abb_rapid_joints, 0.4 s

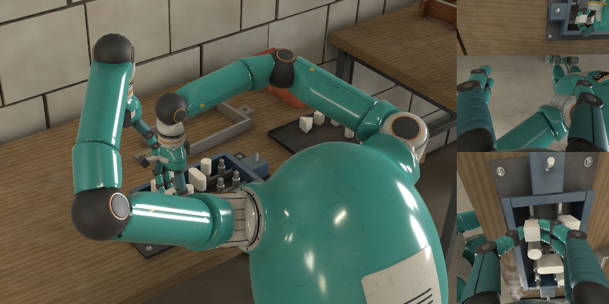R joints 132 12 -80 80 -75 84 -86, 374 189 942, 1 2 -100, 100 3 1, 18, tips 0 -19 145, 12 16 146, -12 17 146. L joints 79 131 -11 115 -37 115 -53, 244 366 1184, 0 0 -100, 0 -100 0, 126, tips 0 75 145, 12 -74 147, -12 -74 147. Torso joints 403. Base. Camera -869 859 2059, 68 -45 -58, -54 -84 2
T_ROB_R: MoveAbsJ [131.6,12.4,-79.8,80.3,-74.9,84.1,-86.2], vmax, fine, tool0;
T_ROB_R: g_MoveTo 18.1;
T_ROB_R: Set_thumb [0.0,-18.9,144.7];
T_ROB_R: Set_index [11.5,15.9,146.5];
T_ROB_R: Set_middle [-11.5,16.7,146.0];
T_ROB_L: MoveAbsJ [79.3,131.2,-11.1,114.9,-37.1,115.1,-53.4], vmax, fine, tool0;
T_ROB_L: g_MoveTo 126.1;
T_ROB_L: Set_thumb [0.0,75.1,145.4];
T_ROB_L: Set_index [11.5,-74.1,146.5];
T_ROB_L: Set_middle [-11.5,-74.1,146.5];
Set_torso [403.3];
Set_base [0.0,0.0,0.0];

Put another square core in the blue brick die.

T_ROB_R: MoveAbsJ [130.9,12.3,-80.3,80.9,-75.6,83.5,-85.9], vmax, fine, tool0;
T_ROB_R: g_MoveTo 0.0;
T_ROB_R: Set_thumb [0.0,0.7,136.3];
T_ROB_R: Set_index [11.5,-0.8,139.5];
T_ROB_R: Set_middle [-11.5,2.0,140.5];
T_ROB_L: MoveAbsJ [79.3,131.3,-11.0,114.9,-37.1,115.1,-53.4], vmax, fine, tool0;
Set_base [-0.1,-0.2,0.0];
